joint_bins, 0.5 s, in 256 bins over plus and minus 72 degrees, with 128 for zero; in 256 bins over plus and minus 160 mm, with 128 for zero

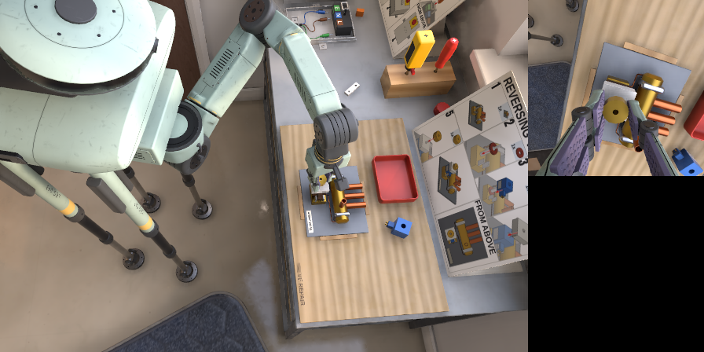R joints -66 113 65 122 58 97 -3, 581 -14 108, 1 0 -100, 85 52 1, 27. Torso joints 558. Base. Camera 510 -438 1053, -7 39 -92, 98 17 0

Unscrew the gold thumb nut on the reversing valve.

128 128 128 128 128 128 128 0 128 128 128 128
